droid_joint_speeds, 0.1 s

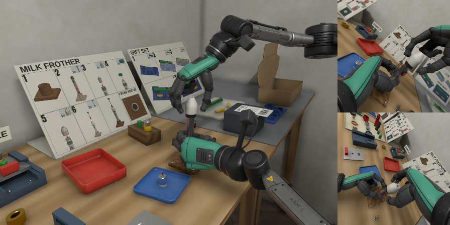R joints 80 32 -73 102 62 -63 22, 525 29 169, 5 3 -100, 68 73 5, 46, tips 15 16 124, 23 77 125, 6 77 125, -10 40 66, -21 39 59. L joints 3 19 -32 110 -50 -26 146, 526 34 87, 64 -75 -17, -77 -64 -6, 16, tips 16 -32 124, 24 -63 125, 7 -63 125, -10 -43 56, -22 -42 51. Torso joints 240. Base. Camera 196 570 383, 56 -75 -34, -81 -59 -2

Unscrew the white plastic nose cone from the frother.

[-0.03, 0.03, 0.05, -0.10, 0.37, 0.12, -0.63, 0.52, 0.000, 0.000, 0.000, 0.000, 0.000, 0.000, 0.000, 0.000, 0.000, 0.000, 0.000, 0.000, 0.000, 0.000, 0.000, -0.03, -0.04, 0.00, 0.02, -0.10, 0.00, 0.00, 0.99, 0.000, 0.000, 0.000, 0.000, 0.000, 0.000, 0.000, 0.000, 0.000, 0.000, 0.000, 0.000, 0.000, 0.000, 0.000, 0.000, 0.000, 0.000, 0.00]
